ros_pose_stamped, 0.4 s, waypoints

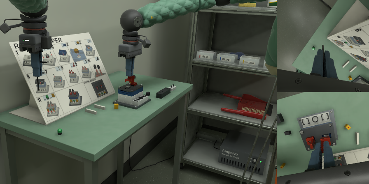R 662 239 930, 0 0 -100, -39 92 0, 6. L 617 627 992, 0 0 -100, 73 -68 0, 3. Base. Camera -243 906 1224, 74 -59 -32, -61 -79 4
right_pose: {position: {x: 0.6623, y: 0.2385, z: 0.9301}, orientation: {x: -0.199, y: 0.980, z: 0.000, w: 0.000}}
right_gripper: {position: 0.0058}
left_pose: {position: {x: 0.6174, y: 0.6268, z: 0.9920}, orientation: {x: -0.917, y: -0.399, z: -0.002, w: 0.001}}
left_gripper: {position: 0.0034}
base: {forward: 0.0000, left: 0.0000, turn_left: 0.000}

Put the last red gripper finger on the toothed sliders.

right_pose: {position: {x: 0.6626, y: 0.2400, z: 0.9278}, orientation: {x: -0.193, y: 0.981, z: -0.002, w: 0.002}}
right_gripper: {position: 0.0000}
left_pose: {position: {x: 0.6173, y: 0.6266, z: 0.9924}, orientation: {x: -0.918, y: -0.397, z: 0.001, w: 0.003}}
left_gripper: {position: 0.0000}
base: {forward: -0.0004, left: 0.0002, turn_left: 0.000}
